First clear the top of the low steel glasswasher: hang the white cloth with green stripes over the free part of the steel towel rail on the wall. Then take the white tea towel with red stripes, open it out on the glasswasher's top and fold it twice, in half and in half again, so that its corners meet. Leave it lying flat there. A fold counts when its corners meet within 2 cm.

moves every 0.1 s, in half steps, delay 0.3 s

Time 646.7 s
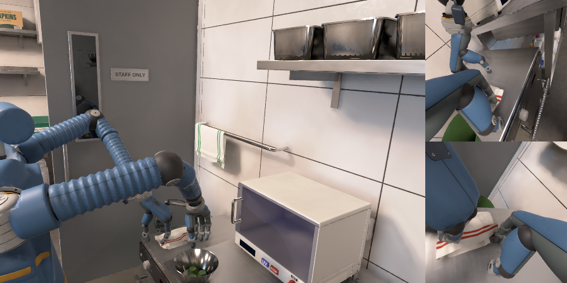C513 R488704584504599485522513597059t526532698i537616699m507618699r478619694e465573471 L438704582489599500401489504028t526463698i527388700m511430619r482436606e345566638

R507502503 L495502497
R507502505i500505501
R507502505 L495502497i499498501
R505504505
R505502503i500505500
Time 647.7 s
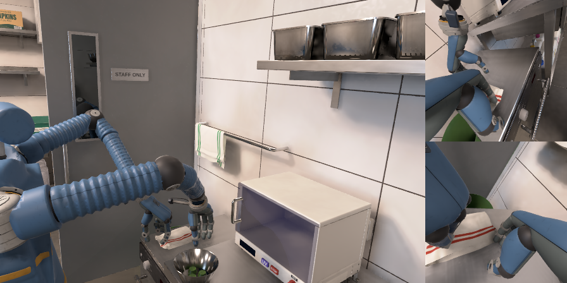C513 R491704587504599486522513597060t526532698i537618700m507618699r478619694e465577473 L438704582489599500401489504028t526463698i527387699m511430619r482436606e345566638

Ri501503501
R502502498
R504502499 Li499497500
R506502501
R506502501
R506504501i499503500
R506504501
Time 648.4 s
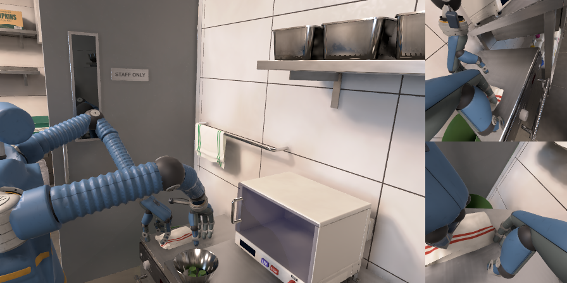C513 R491704588504599486522513597060t526532698i538618700m507618699r478619694e466578473 L438704582489599500401489504028t526463698i527388700m511430619r482436606e345566638

R508502500
R508502500
R508502500 Li499497501
R507504503 Li499496501
R506504501
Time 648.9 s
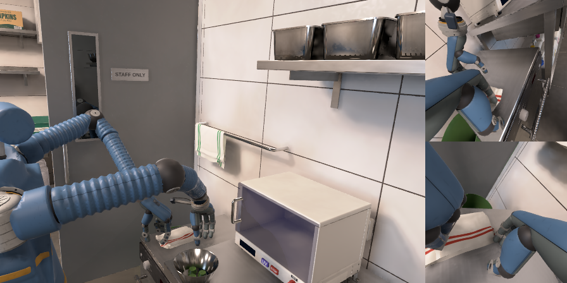C513 R493704589504599486522513597060t526532698i537618700m507618699r478619694e466580473 L438704582489599500401489504028t526463698i527388700m511430619r482436606e345566638

Ri500503501 L495504497
hold
hold
Re510548490
L496498499i499498499
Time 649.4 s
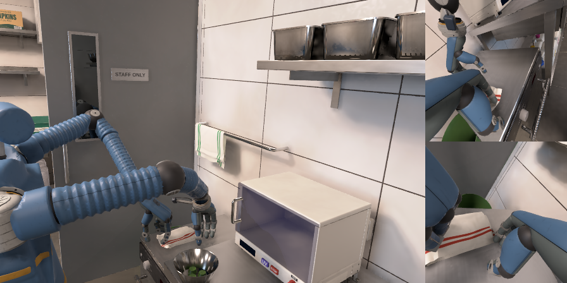C513 R494704590504599486522513597059t526532698i537617700m507618699r478619694e466581474 L438704582489599500401489504029t526463698i527386700m511430619r482436606e345566638

L496492499
R501502494 L498480498
L498468500i500501500
R499496494 L500458510i500502500
R499490494 L500456520i500502500
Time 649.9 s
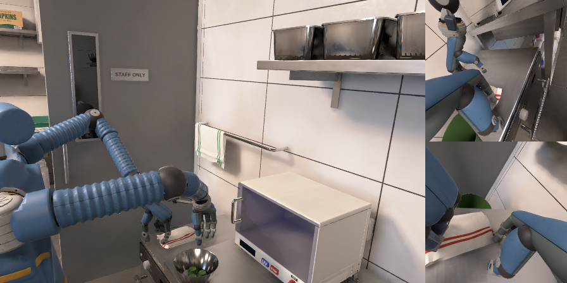C513 R495704590504599486522513597060t526532698i537617700m507618699r478619694e467585471 L438703582488599500401488504030t526463698i527385700m511430619r482436606e344565637

R499482496 L503454534i500502500
R501474496498502500500 L507456546500502502500
R503470495500510500500i500499499 L518464562500508502500
R509470492500518500500i500498499 L530474578502512502500e501490496
R510474490498524500500i500498500 L540484586503516504500e497530517
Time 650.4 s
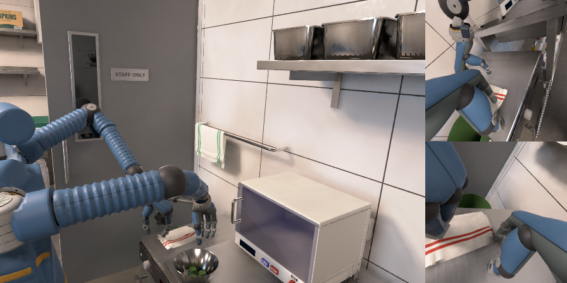C513 R495702590504599485522514596061t526532698i537621700m507618699r478619694e467584471 L438694588488599500401488505029t526463698i527386700m511430619r482436606e340556636

R512478489498526500500 L542490587503518504500e493566534
R513478491498528500500i500499500 L544494589501520504500e492588540
R514478489496530499500 L546494597500522502500e497596537
R515474493496532499500 L549494594502520500500e507592527
R511478496496534501500 L549500582502516500500e521584514
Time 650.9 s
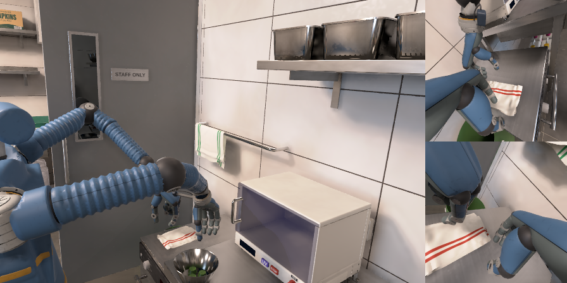C513 R497697588500599484539514591060t526532698i537618700m507618699r478619694e466576472 L447691607484599503403484518029t526463698i527386700m511430619r482436606e337561640

R511484506498536500500 L548510558502510500500
R509490513500538500500 L548518535504506497500
R508494519500536498500 L542520518
R501496516500528498500 L534518507
R500496512500518498500 L521510504
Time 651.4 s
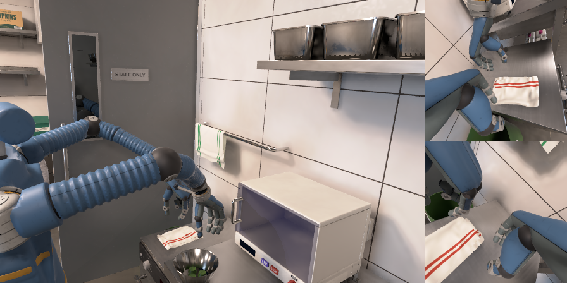C513 R500693589495598483563516576060t526532698i537618700m507618699r478619694e461570478 L458692624483598504406482530029t526463698i527386700m511430619r482436606e341577643

hold
R500496498500502498500 L503498495
hold
hold
R498498498
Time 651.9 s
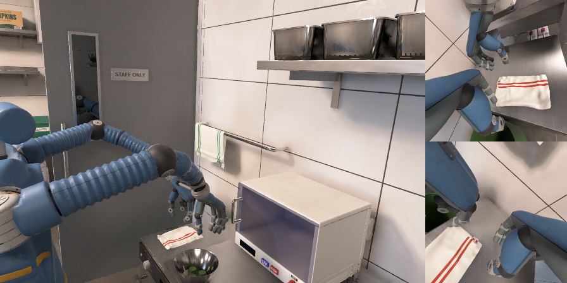C513 R501693592493598484573516566060t526532698i537618700m507618699r478619694e458570484 L463695626484599505406483530029t526463698i527386700m511430619r482436606e345580641

hold
hold
R497498496 L499494496
hold
hold
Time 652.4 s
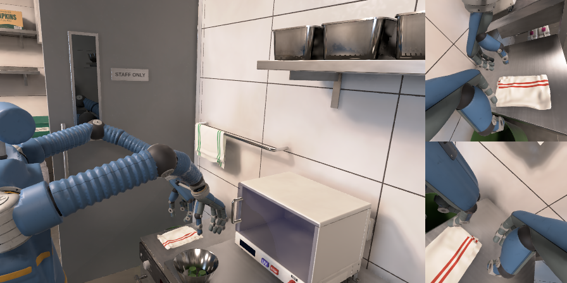C513 R501693592493598484573516566060t526532698i537618700m507618699r478619694e457570484 L463695626485599505406484529029t526463698i527387700m511430619r482436606e345580641

hold
R484502509 L503500495
R465510521 L510506490
R444520536 L516514487
R438526539e468530555 L518520486498500500500
R451526532502502498500 L514524489
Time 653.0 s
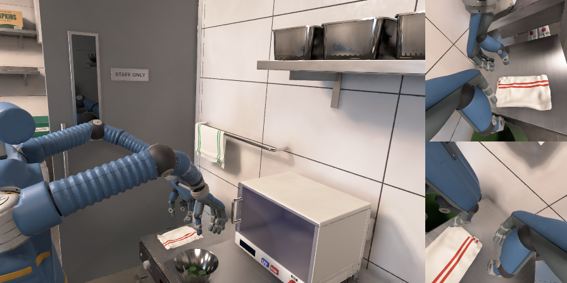C513 R498694593493598484573516566060t526532698i537618700m507618699r478619694e457571485 L464695625485599505406484530029t526463698i527387700m511430619r482436606e346580641

R471526518 L508522490500500498500
R489520506502500500500 L503516495
R494516501 L501510494
L499504496
hold
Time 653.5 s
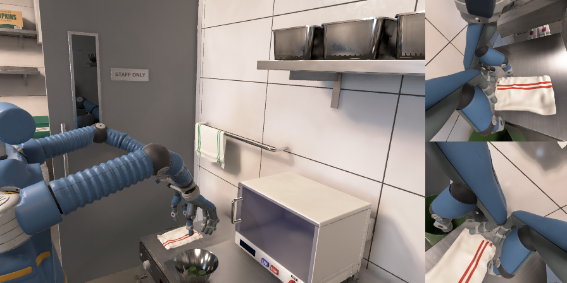C513 R489701600493598484574516566060t526532698i537618700m507618699r478619694e451573493 L467701624484599504406484530029t526463698i527386700m511430619r482436606e350584639

hold
hold
hold
R499498496
hold
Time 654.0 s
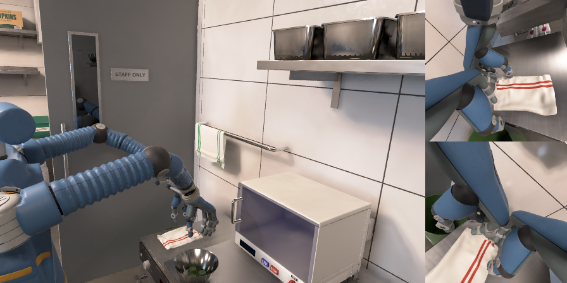C513 R489702600493598484573516566060t526532698i537618700m507618699r478619694e452574493 L467702624485599504406484530029t526463698i527387700m511430619r482436606e349584639

hold
R499496496
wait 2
R499496496 L500498498
R499498494 L498500498
R497500495 L497502496
R497502495 L497502496
R497502496 L497502496
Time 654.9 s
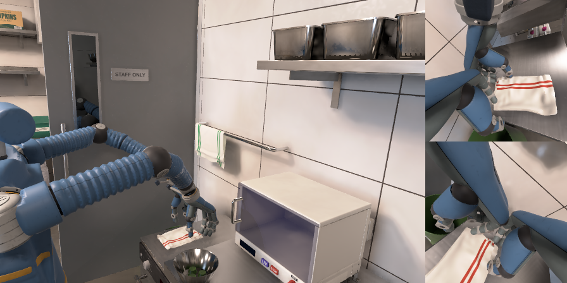C513 R489702600493598484573516566060t526532698i537618700m507618699r478619694e452574493 L467702624485599504406484530029t526463698i527386700m511430619r482436606e350585639

R497502496 L498502498
R497502496 L498502498
R497502496 L498502498
R497502496 L497502496
R497502496 L497504496
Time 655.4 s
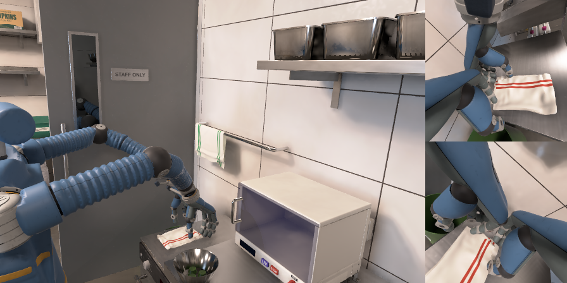C513 R489704600493598484574516566060t526532698i537618700m507618699r478619694e452575493 L467704624485599504406484530029t526463698i527387700m511430619r482436606e350585639

hold
hold
R499502494
R500502492
R502502489
R504500487i500501501
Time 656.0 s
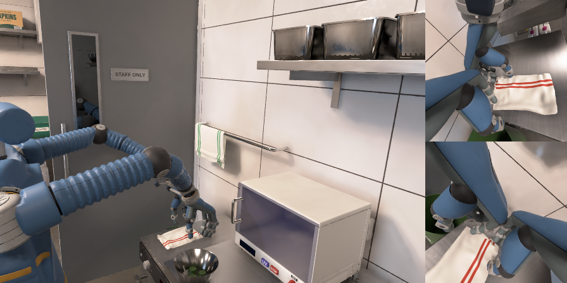C513 R489704600493599485574515566059t526532698i537617699m507618699r478619694e452575493 L467704624486599504406485530028t526463698i527387699m511430619r482436606e349586639

R506500487 Li500501501
R505500485i500502501
R506502487i500502500
R504502487
R506502487
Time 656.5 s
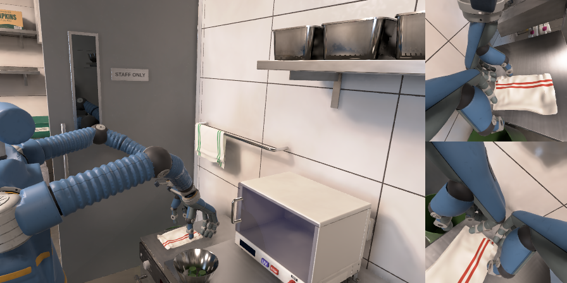C513 R490704598493599485573515566059t526532698i537617700m507618699r478619694e453574492 L467704624486599504406485530028t526463698i527388700m511430619r482436606e349586640

R505500485 L496502499i499499500
R506500487i499502500
Ri499502500
hold
Li499499499
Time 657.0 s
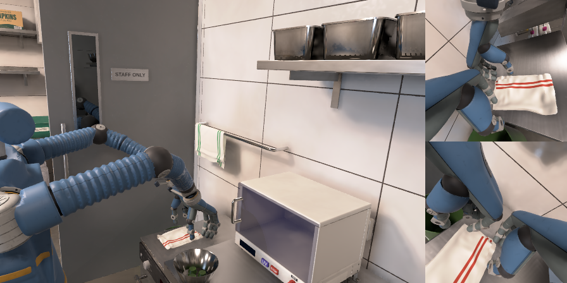C513 R492704596493599485573515566060t526532698i537618700m507618699r478619694e454574490 L467704624486599504406485530028t526463698i527388700m511430619r482436606e349586640

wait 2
R499494496
R499490496
R498486500i501501500 L497500496
R495484505i501499500
R488488511 Li499499501
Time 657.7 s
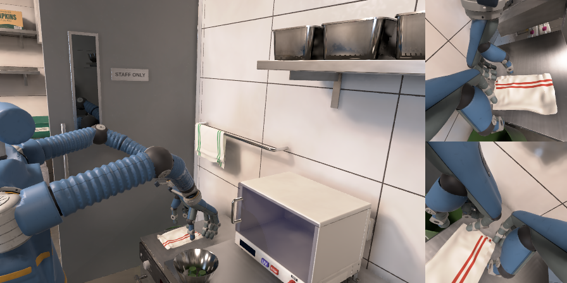C513 R492703596493599484573516566060t526532698i536619700m507618699r478619694e454574490 L467704624486599504406485530028t526463698i527388699m511430619r482436606e349586640

R482496512i500499500
R483504507
R488506502 Li499498500
hold
R497498496500500500500
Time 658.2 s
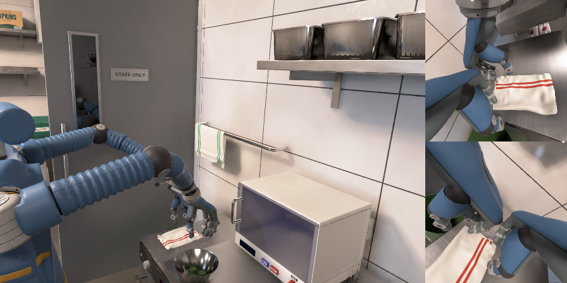C513 R489702599493598484573516566060t526532698i537618700m507618699r478619694e452574492 L467704624486599504406485530028t526463698i527388700m511430619r482436606e349585640

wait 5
R500496498
hold
hold
hold
hold
